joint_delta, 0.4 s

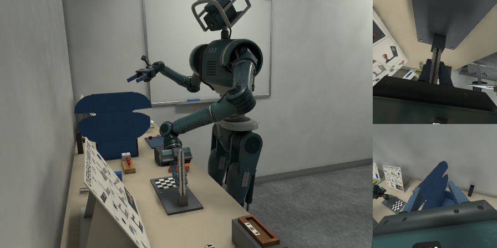R joints -15 57 27 133 79 -45 172, 445 -288 408, 81 51 -30, 53 -85 0, 66. L joints 48 56 -80 95 -147 97 -44, 409 444 96, 1 68 -74, -100 1 0, 19. Torso joints 505. Base. Camera 687 1405 526, -30 -93 -22, -95 31 -3

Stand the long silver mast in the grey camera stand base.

L499499500496503496498518 B500500500
